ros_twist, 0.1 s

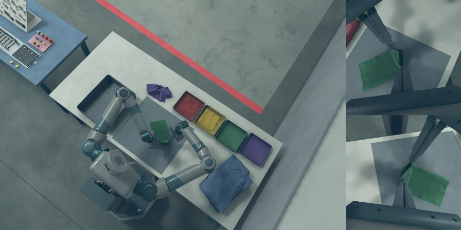R 511 -109 889, -32 17 -93, 39 92 4, 2. L 424 -47 897, 20 -24 -95, -81 -58 -2, 2. Base. Camera 24 -355 2976, 30 16 -94, 58 -81 5

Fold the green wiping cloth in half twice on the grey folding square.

right_twist: {linear: {x: 0.016, y: 0.039, z: 0.016}, angular: {x: -0.21, y: 0.02, z: -0.35}}
right_gripper: {position: 0.000}
left_twist: {linear: {x: 0.033, y: 0.042, z: 0.027}, angular: {x: -0.11, y: 0.12, z: 0.36}}
left_gripper: {position: 0.003}
cmd_vel: {linear: {x: 0.000, y: 0.000}, angular: {z: 0.00}}
